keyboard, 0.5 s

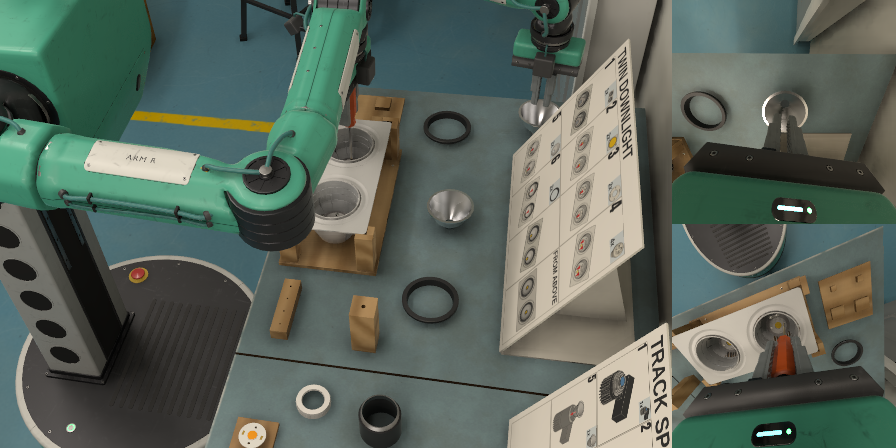R -39 923 1084, -1 100 2, 37 -1 93, 25. L 300 987 1173, 0 100 0, 93 0 -36, 9. Base. Camera 1868, -5 74 67, 100 6 0

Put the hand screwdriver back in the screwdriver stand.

R> d1 r2 e25 x25
